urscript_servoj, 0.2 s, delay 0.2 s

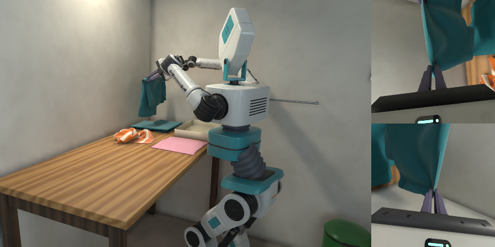R joints 128 32 -123 68 -93 35 -54, 777 -242 1153, 90 8 -44, 42 14 90, 7. L joints 124 -6 -110 58 -111 67 -8, 711 -36 1153, 90 9 -44, -43 -13 -90, 10. Torso joints 262. Base. Camera -620 1186 1290, 62 -75 -23, -76 -64 4
servoj([2.2268, 0.5503, -2.1525, 1.1900, -1.6305, 0.6165, -0.9472]) # right
rq_move(241) # right
servoj([2.1626, -0.1122, -1.9217, 1.0053, -1.9309, 1.1612, -0.1310]) # left
rq_move(234) # left
set_torso([0.262])
set_base([0.000, 0.000, 0.0000])

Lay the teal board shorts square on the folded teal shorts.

servoj([2.0993, 0.4562, -2.1652, 1.0014, -1.7881, 0.4703, -0.8070]) # right
rq_move(247) # right
servoj([2.0617, -0.1643, -1.9890, 0.8562, -2.0680, 0.9872, -0.1178]) # left
rq_move(243) # left
set_base([0.000, 0.000, -0.0002])
